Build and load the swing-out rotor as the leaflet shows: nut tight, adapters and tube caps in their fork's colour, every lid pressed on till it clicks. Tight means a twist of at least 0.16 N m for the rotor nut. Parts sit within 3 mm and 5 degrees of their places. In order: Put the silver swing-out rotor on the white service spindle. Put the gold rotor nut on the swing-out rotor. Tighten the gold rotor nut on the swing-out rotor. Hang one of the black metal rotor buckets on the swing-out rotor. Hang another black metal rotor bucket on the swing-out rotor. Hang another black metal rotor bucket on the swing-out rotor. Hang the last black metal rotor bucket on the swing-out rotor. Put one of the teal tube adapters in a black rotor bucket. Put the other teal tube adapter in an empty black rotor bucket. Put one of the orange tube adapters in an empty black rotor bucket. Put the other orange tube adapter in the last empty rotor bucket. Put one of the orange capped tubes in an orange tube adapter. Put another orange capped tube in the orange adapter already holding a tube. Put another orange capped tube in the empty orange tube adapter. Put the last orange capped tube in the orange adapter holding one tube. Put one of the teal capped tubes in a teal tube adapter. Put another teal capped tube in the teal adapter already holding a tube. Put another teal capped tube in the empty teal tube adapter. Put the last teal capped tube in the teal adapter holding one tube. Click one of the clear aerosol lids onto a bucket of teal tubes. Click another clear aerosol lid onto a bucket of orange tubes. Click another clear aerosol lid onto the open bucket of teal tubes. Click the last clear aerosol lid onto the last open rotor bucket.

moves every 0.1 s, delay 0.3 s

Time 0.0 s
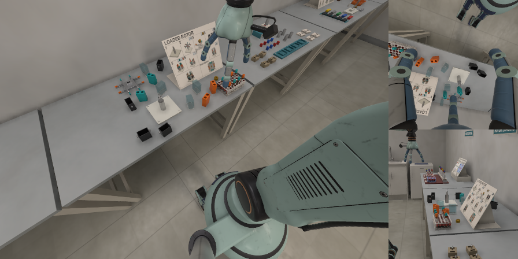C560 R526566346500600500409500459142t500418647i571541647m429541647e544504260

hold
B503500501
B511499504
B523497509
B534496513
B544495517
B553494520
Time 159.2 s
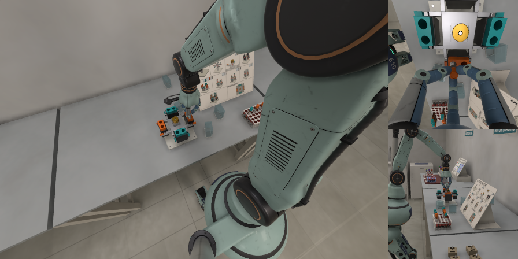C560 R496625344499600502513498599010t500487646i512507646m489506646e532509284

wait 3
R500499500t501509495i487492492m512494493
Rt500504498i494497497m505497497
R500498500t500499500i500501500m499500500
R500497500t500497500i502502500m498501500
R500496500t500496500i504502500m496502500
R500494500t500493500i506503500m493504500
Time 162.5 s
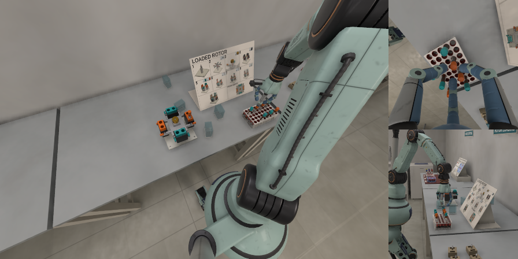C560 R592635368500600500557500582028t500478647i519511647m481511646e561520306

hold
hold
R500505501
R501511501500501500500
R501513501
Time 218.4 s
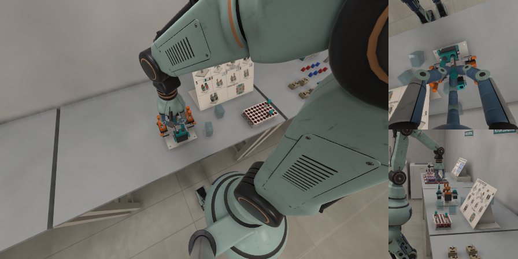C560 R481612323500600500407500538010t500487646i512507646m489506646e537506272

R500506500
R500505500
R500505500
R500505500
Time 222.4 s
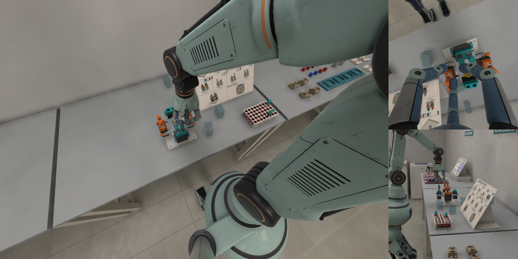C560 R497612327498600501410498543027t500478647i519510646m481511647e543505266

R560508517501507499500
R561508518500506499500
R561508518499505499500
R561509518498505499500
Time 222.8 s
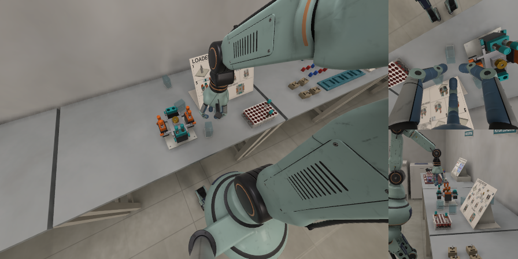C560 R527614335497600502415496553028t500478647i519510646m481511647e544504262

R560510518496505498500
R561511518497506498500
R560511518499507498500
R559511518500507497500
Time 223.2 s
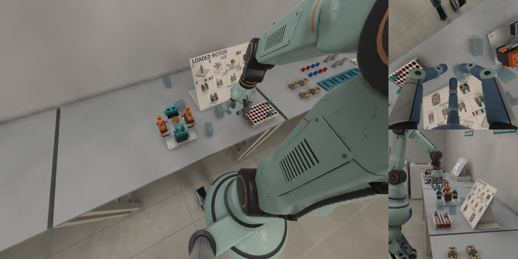C560 R553618342496600500420497560028t500478647i519510646m481511647e544506274

R559513518501507497500
R558515517501507498500
R558517517501508498500
R551519515501507498500
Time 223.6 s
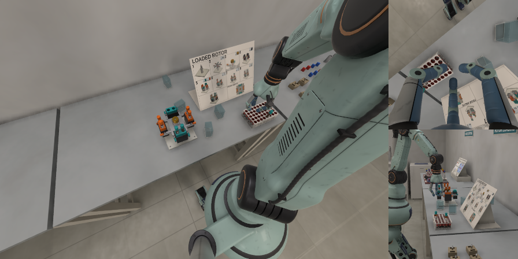C560 R576622349497600498425499567028t500478647i519510646m481511647e550509285

R541521512501505498500
R527521508501503498500
R513518504501502499500
R505511502
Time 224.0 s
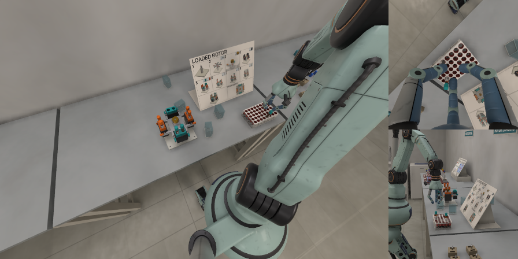C560 R602630356499600499434500575028t500478647i519510646m481511647e564517300

hold
R500501500
hold
hold
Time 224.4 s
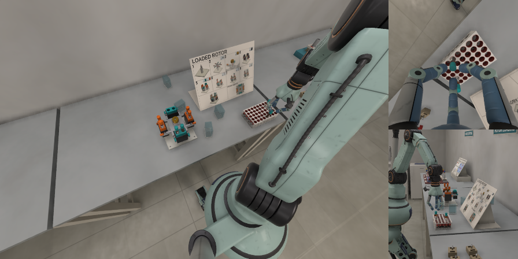C560 R608636358499600500436500576028t500478647i519510646m481511647e567519303

R500505500
R500511500500500499500
R500513501
R500512501
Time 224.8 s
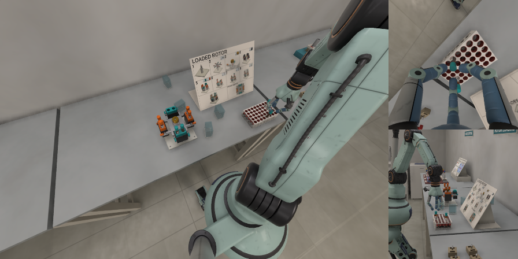C560 R608637358500600500436500577028t500478647i519510646m481511647e567519303

R500509500
R500506500
R500503500
hold
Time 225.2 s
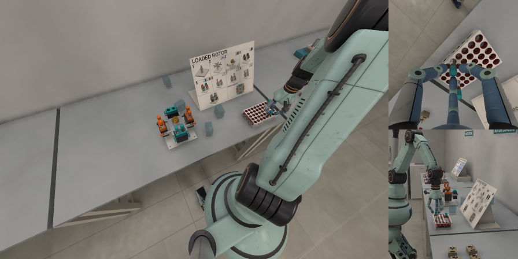C560 R608642358500600500436500577028t500478647i519510646m481511647e569521306

hold
Rt500506500i495498501m505497500
Ri491496501
Rt500506500i496498500m505497500
Rt500505500i495497500m505497500
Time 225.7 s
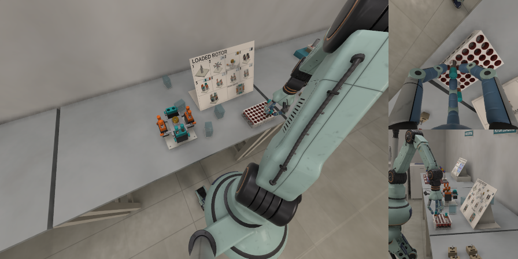C560 R608643358500600500436500577026t500479647i518510646m482510647e569521306

Rt500503499i496498498m504498498
Rt500507496i490494495m509495495
R500498500t500511494i485491491m514492491
R500488500t500512493i484491490m515491490
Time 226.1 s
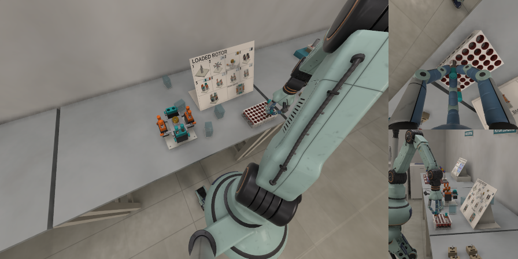C560 R608643358500600500436500577013t500486647i512507647m487508647e569521306

R500476500t500512494m515491491
R495463500500499500500
R487456501500498500500
R468461501500496500500
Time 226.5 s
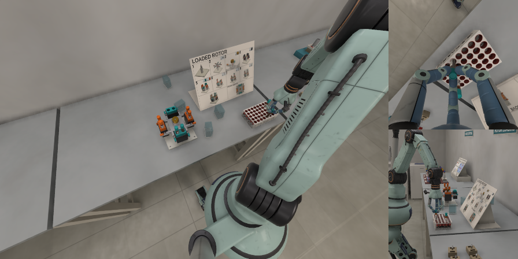C560 R608639358501600500436500577010t500487646i511506646m488507646e568520305

R452471501500493500500
R443479502499492500500
R441485502499492501500
R441488503500492501500
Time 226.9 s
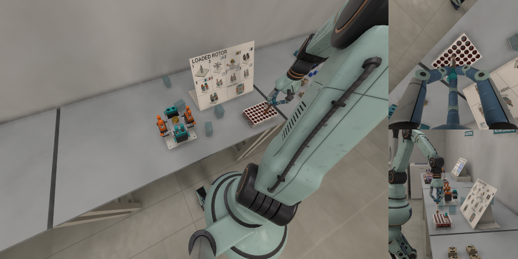C560 R595621358501600501431500572010t500487646i511506646m488507646e557512294

R439489502500492501500
R439490502500491501500
R440490503501490501500
R440491503502490501500
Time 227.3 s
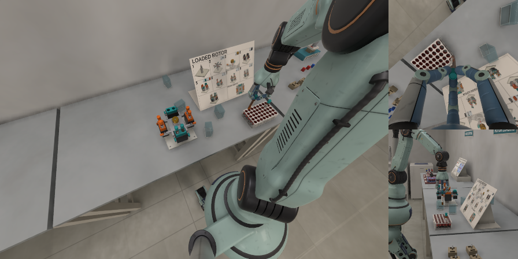C560 R569614360502600501423501563010t500487646i511506646m488507646e548509286

R439491502503490502500
R438492501505488502500
R439492501506487501500
R439492499504487501500
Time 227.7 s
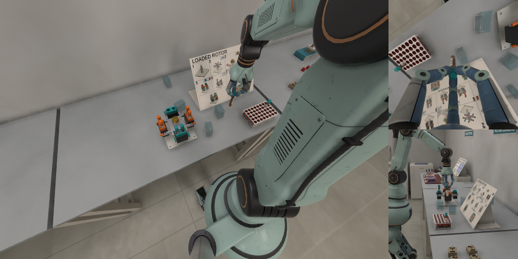C560 R542610361501600504414499551010t500487646i511506646m488507646e542508281

R438492498501488501500
R439493497498490500500
R438494496496490500500
R439495496496491500500
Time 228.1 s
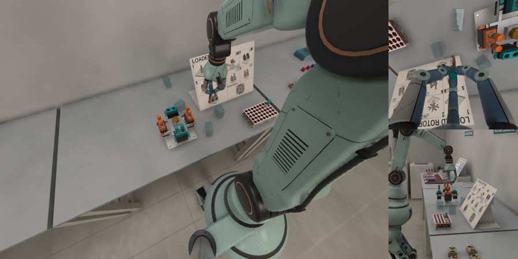C560 R515606361500600510406497534010t500487646i511506646m488507646e539507280

R438497496496491500500
R446503496496492501500
R454510497496493501500
R471514498498495501500
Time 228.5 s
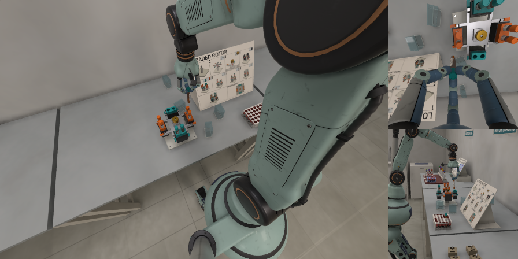C560 R488604359501600504402500520010t500487646i511506646m488507646e530511287

R485515499499498501500
R495509500
R499504500
hold
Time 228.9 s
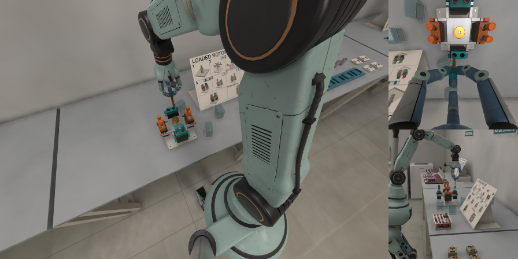C560 R475609358500600500401500513010t500487646i511506646m488507646e523515293

hold
hold
hold
hold
hold
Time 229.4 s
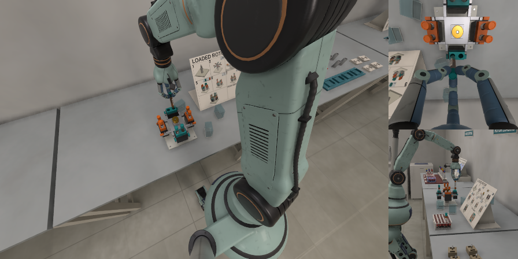C560 R474610358500600500401500513010t500487646i511506646m488507646e523515293

R501500500
R501501500
R501502500
R500503500
R500504500
R500506500
R500506500
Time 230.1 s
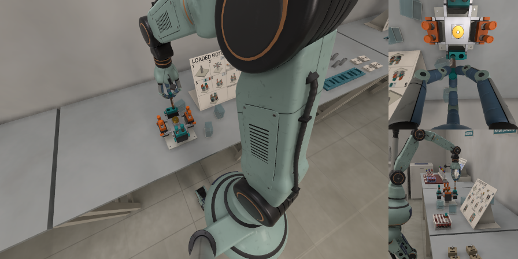C560 R475610358500600500401500513010t500487646i511506646m488507646e523515293

R500505500
R500505500
R500506500
R500506500
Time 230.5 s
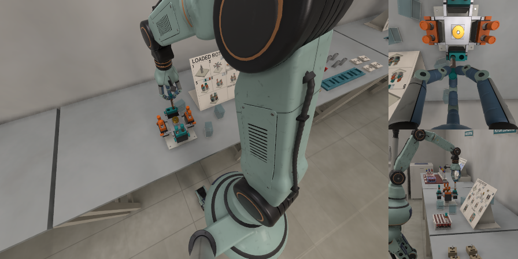C560 R475613358500600500401500513010t500487646i511506646m488507646e522516294

R500505500
R500505500i484491490m514491491
R500506500
R500506500
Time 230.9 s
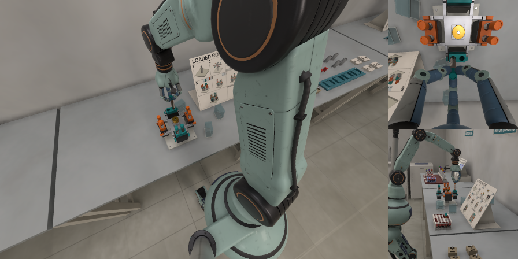C560 R475615358500600500401500513010t500487646i511506646m488507646e522516295

R500506500
R500506500
R500505500
R500505500
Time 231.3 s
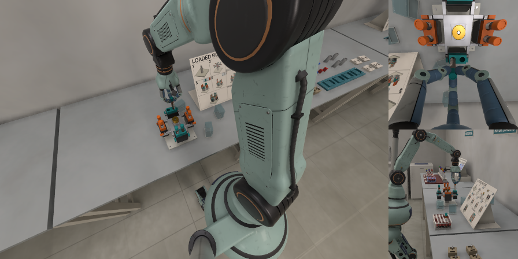C560 R475618358500600500401500513010t500487646i511506646m488507646e521517295

R500505500
R500505500
R500506500
R500506500
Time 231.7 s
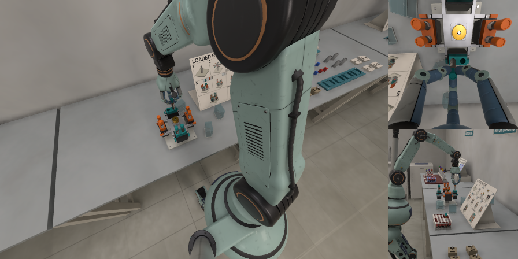C560 R475620358500600500401500513010t500487646i511506646m488507646e521517296

R500506500
R500506500
R500506500
R500505500
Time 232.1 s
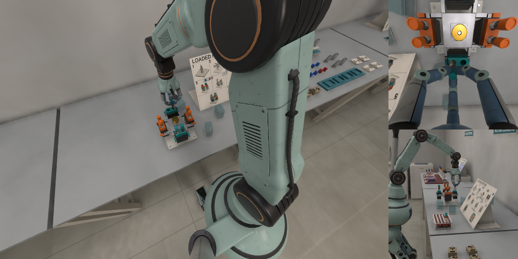C560 R475622358500600500401500513010t500487646i511506646m488507646e520518297

R500505500
R500504500
R500500500
hold
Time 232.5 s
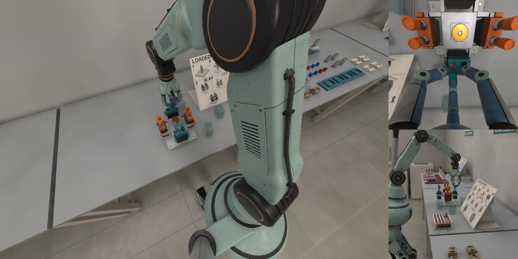C560 R475625358500600500401500513010t500487646i510506646m488507646e520519298

hold
hold
hold
hold
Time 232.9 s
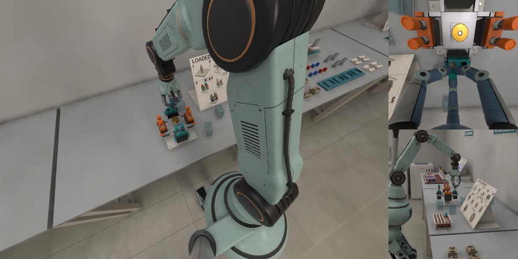C560 R474625358500600500401500513010t500487646i510506646m488506646e520519298

R500499500t499510495i487492492m512492493
R500498500t500504498i495496497m505497498
R500498500t500499500i501500500m499500500
R500497500t500497500i502501500m498501500
R500496500t500496500i504502500m496502500
R500494500t500494500i507504500m495504500
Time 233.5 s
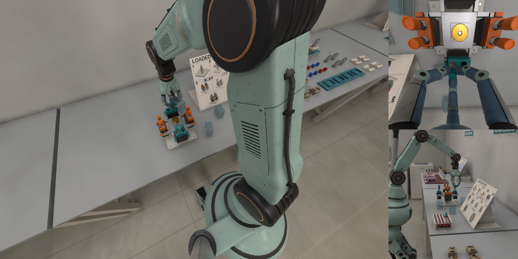C560 R475624358500600500401500513012t500486646i511506646m487507646e520518297

R501486500t500495500
R504478501
R519474503499502499500
R537477505499504499500
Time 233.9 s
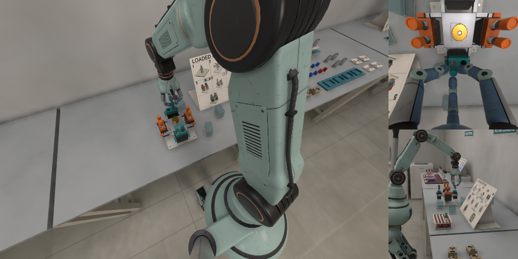C560 R475622358500600500401500513023t500480646i516509646m483509646e520518297

R551485507500506500500
R557493508500507500500
R559498509500508500500
R558502509500508499500
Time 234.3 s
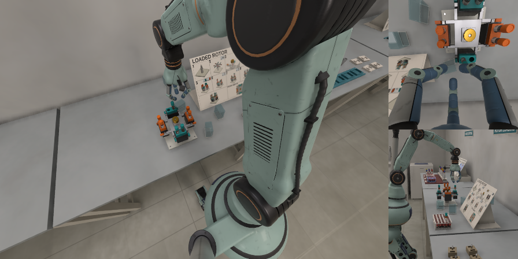C560 R489612360500600500402500519028t500479646i519511646m481511646e528513291

R560503509500508499500
R560504509500507499500
R561505509500508499500
R559505509500508499500
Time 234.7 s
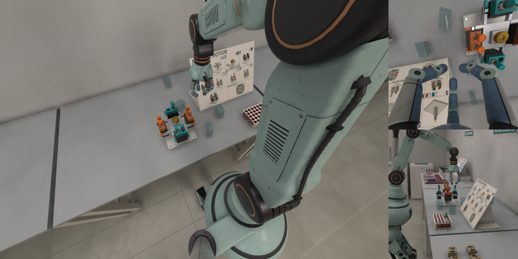C560 R515612364499600500405499530028t500479646i519511646m481511646e536511289

R559505509500509499500
R559505509500511498500
R559508509500513498500
R558511509500513499500
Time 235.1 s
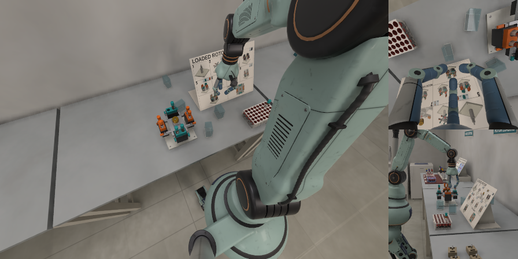C560 R542613367499600500409499542028t500479646i519511646m481511646e542511290

R558512510500512499500
R559513510500511499500
R558514509500510499500
R557514509500509499500
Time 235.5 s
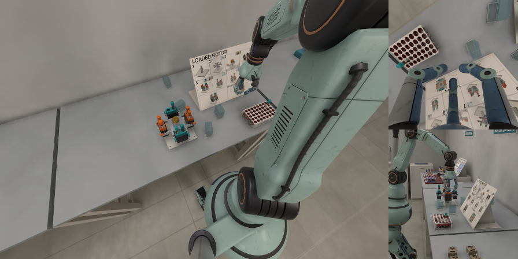C560 R568617371499600499419500558028t500479646i519511646m481511646e550513297

R558516509500509499500
R556519509500509499500
R549522508501508498500
R537523506501506498500
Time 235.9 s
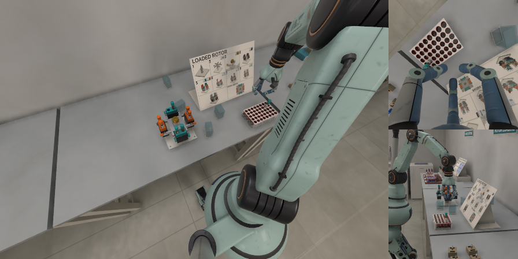C560 R593623374499600499428500570028t500479646i519511646m481511646e560519306

R523522504
R511518502500501499500
R504510501500501500500
hold
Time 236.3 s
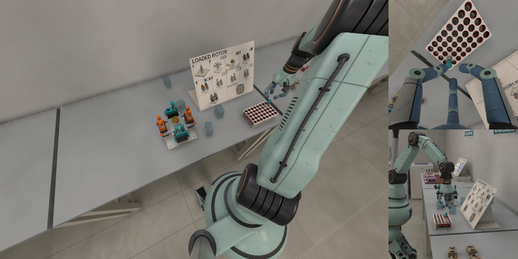C560 R610633377500600499435501576028t500479646i519511646m481511646e570527313

hold
hold
hold
R500506499
R500512499501500500500
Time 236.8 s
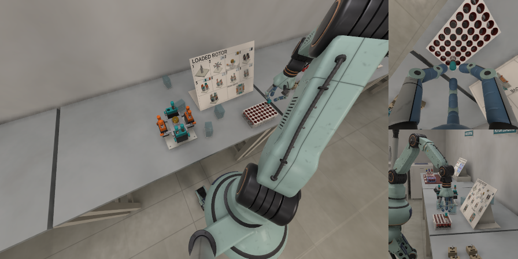C560 R611635377500600499435501576028t500479646i519511646m481511646e571528314

R500514500
R500512500
R500509500
R500506500
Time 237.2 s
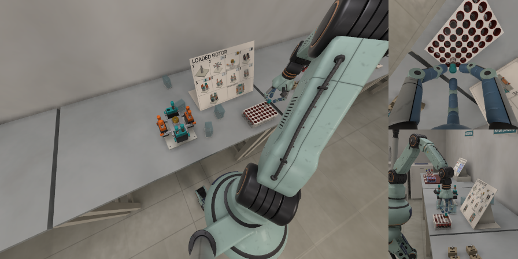C560 R611640377500600500435500576028t500479646i519511646m481511646e572529315

R500504500
hold
R500500500
hold
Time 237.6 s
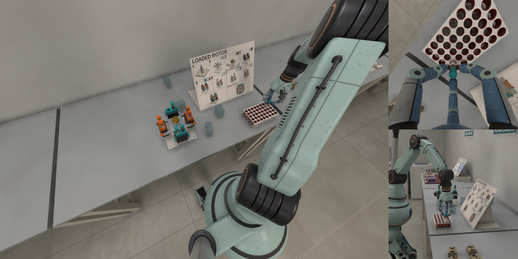C560 R611642377500600500435500576028t500479646i519511646m481511646e572530316

Rt500505500i496498500m504497500
Rt500502500i499500500m501499500
Rt500504498i494497497m507496497
Rt500504500i496498500m504498500
Rt500503501i498499501
Ri499499502
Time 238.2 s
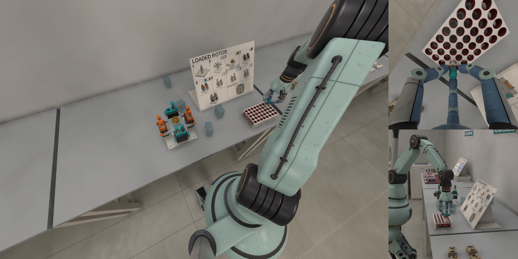C560 R611643377500600500435500576023t500481646i517510646m483510646e572530316

Rt500504501i497498501m503498501
Rt500501500i499499500m501500500
Rt500506497i493496496m507496496
Rt500510494i487493492m513493492
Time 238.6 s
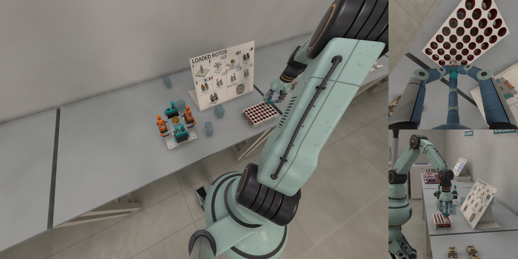C560 R611643377500600500435500576016t500485646i514508646m486508646e572530316

R500498500t500512493i484491490m515491490
R500488500t500511494m514492491
R499476500m514492492
R497462499t500510495
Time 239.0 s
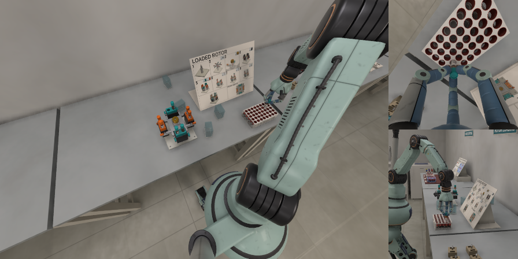C560 R611643377500600500435500576011t500487646i512507646m488507645e572530316

R493453496m514493492
R479454489499498500500
R465460483497496501500
R455467479497495502500
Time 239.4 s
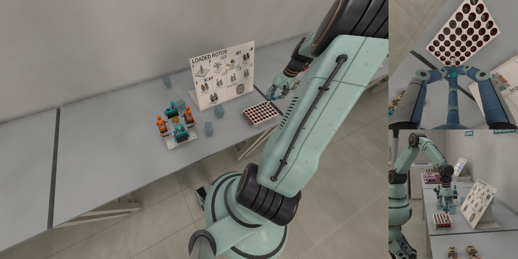C560 R610630376500600500435500576010t500488645i512507646m488506645e568524310

R451472477497495502500
R449477477496495502500
R446481479496495502500
R444483481497495502500
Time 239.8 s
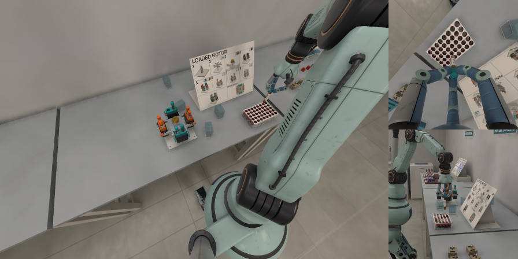C560 R596614370499600498432501573010t500488645i512507646m488506645e560516301

R443485482497495501500
R443487484496495501500
R442488486496495502500
R440489488496496502500
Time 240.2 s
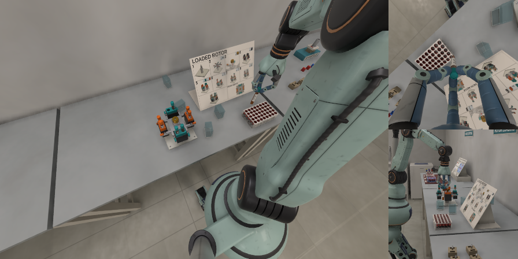C560 R573605361498600494426503568010t500488645i512507646m488506645e549510288

R441490488497496501500
R440491489497496501500
R439492489497496501500
R439493490496496502500
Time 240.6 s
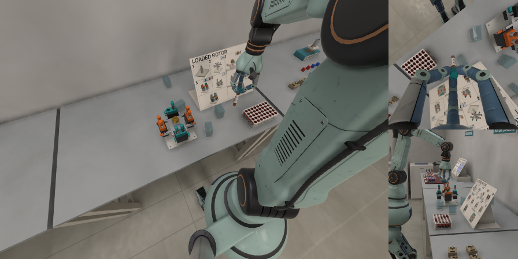C560 R545599354498599489421506562010t500488645i512507646m488506645e543507279

R439493491497496502500
R440494493498496501500
R439496493498495501500
R437500494498495502500
